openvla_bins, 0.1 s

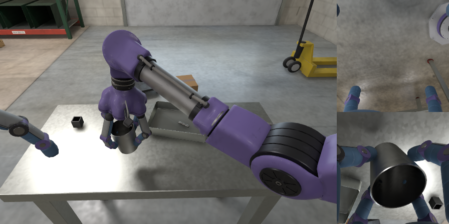R -139 72 612, -12 79 60, -87 -38 33, 64, tips 0 -47 178, 45 0 178, 0 36 178, -38 0 178. L -288 96 271, 0 77 63, 86 -33 40, 195, tips 0 110 179, 110 0 179, 0 -110 179, -110 0 179. Camera 576, 0 -77 -64

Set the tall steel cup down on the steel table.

117 142 123 125 129 140 63 128 128 128 128 128 128 128 128 128 128 128 128 128 128 128 128 128 128 255 128 128 128 128 128 128 128 128 128 128 128 128
